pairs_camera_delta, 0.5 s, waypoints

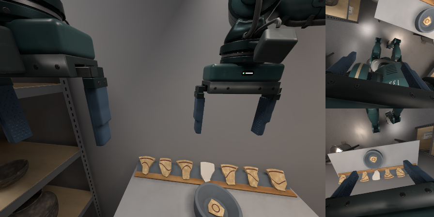R 134 39 225, 0 95 30, -100 -2 5, 110. L -140 33 148, 0 95 30, 100 2 -5, 110. Base. Head 3 18. Camera 573, 0 -95 -30

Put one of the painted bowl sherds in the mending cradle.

R: position x=+0 y=+0 z=+0 | L: position x=+0 y=+0 z=+0 | base forward=+47 left=-52 turn_left=+7.1
